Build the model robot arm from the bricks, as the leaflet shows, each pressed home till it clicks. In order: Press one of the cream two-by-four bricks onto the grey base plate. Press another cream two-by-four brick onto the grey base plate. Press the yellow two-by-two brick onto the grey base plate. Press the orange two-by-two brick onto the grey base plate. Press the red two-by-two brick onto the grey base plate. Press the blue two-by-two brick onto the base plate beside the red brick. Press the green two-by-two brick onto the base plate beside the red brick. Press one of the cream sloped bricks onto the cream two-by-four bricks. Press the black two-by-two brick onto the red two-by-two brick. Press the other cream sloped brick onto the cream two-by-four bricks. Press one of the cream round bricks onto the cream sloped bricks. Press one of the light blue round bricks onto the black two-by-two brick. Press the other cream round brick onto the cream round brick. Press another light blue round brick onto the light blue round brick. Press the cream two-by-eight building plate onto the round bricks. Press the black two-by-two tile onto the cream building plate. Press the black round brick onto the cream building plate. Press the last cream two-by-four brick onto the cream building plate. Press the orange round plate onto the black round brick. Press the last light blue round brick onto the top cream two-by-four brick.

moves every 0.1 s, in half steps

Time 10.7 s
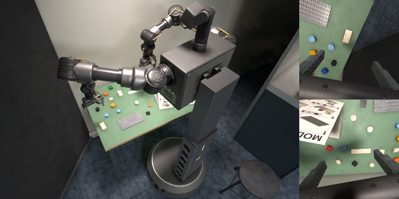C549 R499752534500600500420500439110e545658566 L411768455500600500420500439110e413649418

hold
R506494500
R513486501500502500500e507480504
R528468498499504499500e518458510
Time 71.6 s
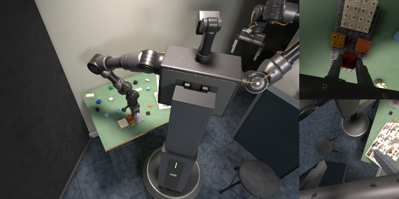C549 R628665469488598482416500555110e693604446 L474810473499600500451500587030e421702493

Le500502500
hold
hold
L501504499
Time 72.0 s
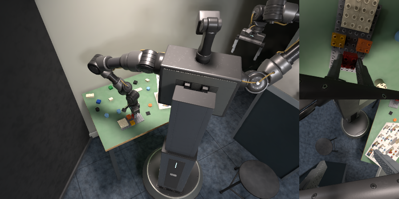C549 R628665469488598482416500555110e693604446 L474811473499600500451500587030e422702493

L503510497
L501518499
L500520500
L503520500
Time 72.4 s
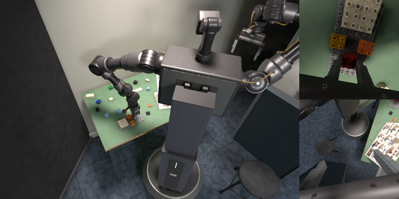C549 R628665469488598482416500555110e693604446 L474814473499600500450500587030e423704493

L503514500
L500508500
L497506497
hold
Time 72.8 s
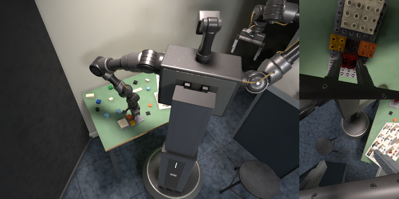C549 R628665469488598482416500555110e693604446 L474816472499600500450500587030e424706493

L500502497
L500502497
L501502496
L500500497
